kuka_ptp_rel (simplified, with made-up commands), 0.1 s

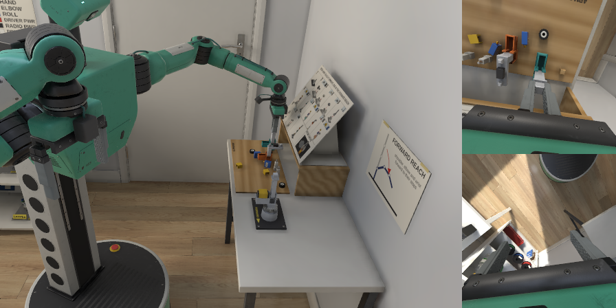R joints 134 69 -93 116 -58 116 -126, 399 -358 525, 1 -1 -100, 0 100 -1, 110. L joints 93 85 -109 80 93 -74 20, 480 702 139, 0 0 -100, -44 90 0, 15. Torso joints 590. Base. Camera 822 -742 903, -30 79 -53, 92 39 6

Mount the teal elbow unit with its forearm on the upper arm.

L: PTP_REL {A1 1.34, A2 0.47, A3 1.85, A4 0.85, A5 -0.61, A6 -3.14, A7 0.49}
L: GRIP(0.0)
